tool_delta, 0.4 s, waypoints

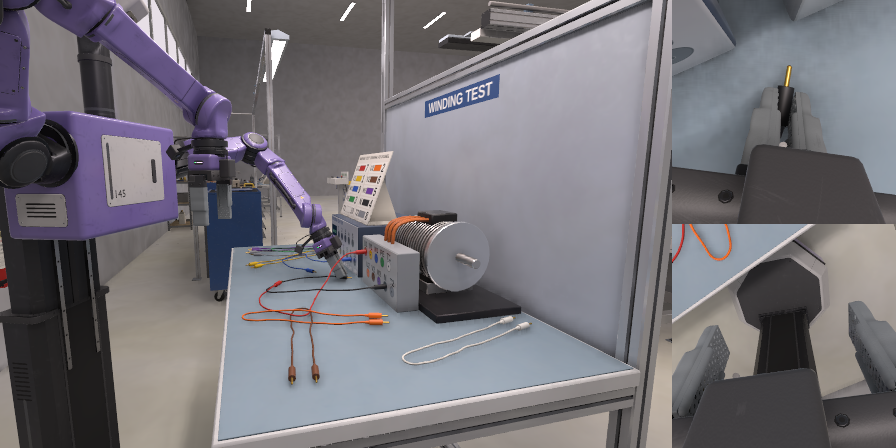R -251 92 763, 0 100 0, -14 0 -99, 94. L 14 327 1165, 46 87 -17, -34 0 -94, 11. Base. Camera 351, 0 14 99, 100 1 0

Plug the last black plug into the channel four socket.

R500500500 L494481428513500477489 B500500500
